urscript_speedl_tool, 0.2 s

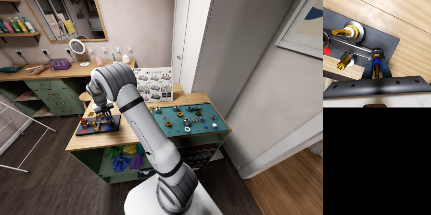R -370 566 520, 1 100 -1, 82 -1 57, 21. Base. Head -31 43. Camera 657, 0 68 74, 100 0 0

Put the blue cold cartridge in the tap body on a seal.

speedl(in_tool([0.001, 0.000, 0.018, 0.00, 0.00, 0.00]), a=5)
rq_move(226)
set_base([0.000, 0.000, 0.00])
set_head([0.00, 0.00])
